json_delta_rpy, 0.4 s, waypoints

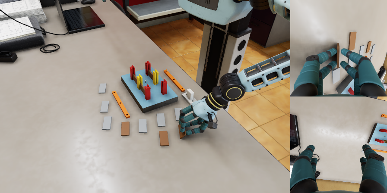R 382 -359 313, 0 0 -100, 0 100 0, 112, tips 19 -66 131, 19 66 131, -19 66 131, -19 -66 131. L 432 300 31, 47 -33 -82, 67 -47 57, 9, tips 19 13 130, 19 -12 131, -19 -12 131, -19 12 131. Camera 869 690 680, -42 -62 -66, -82 58 -2

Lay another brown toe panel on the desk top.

{"right": {"position": {"x": -0.2, "y": 0.1, "z": 0.1}, "rotation": {"roll": 0.0, "pitch": -0.1, "yaw": 0.0}, "thumb": {"thumb_x": 0.0, "thumb_y": 0.1, "thumb_z": 0.0}, "ring": {"ring_x": 0.0, "ring_y": 0.1, "ring_z": 0.0}}, "left": {"position": {"x": -3.3, "y": -38.9, "z": 59.7}, "rotation": {"roll": 3.1, "pitch": 7.0, "yaw": 5.2}, "grip": 0.16, "thumb": {"thumb_x": 0.0, "thumb_y": 4.7, "thumb_z": 0.5}, "index": {"index_x": 0.0, "index_y": -5.1, "index_z": 0.1}, "middle": {"middle_x": 0.0, "middle_y": -5.5, "middle_z": 0.0}, "ring": {"ring_x": 0.0, "ring_y": 5.5, "ring_z": 0.0}}}
